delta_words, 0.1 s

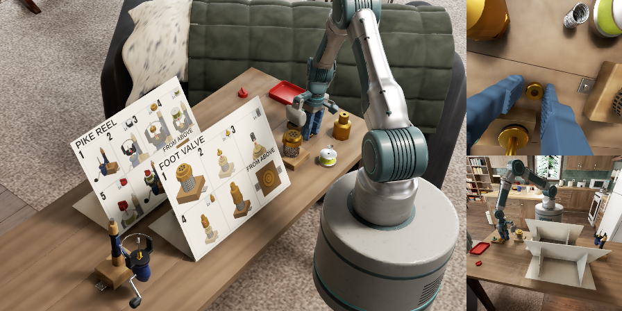R 288 1397 1721, -8 99 -9, -66 -12 -74, 32. Base. Camera 1410, 2 66 75, 100 -3 0

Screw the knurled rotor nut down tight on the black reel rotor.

R right 0 tipaway 0 close 32
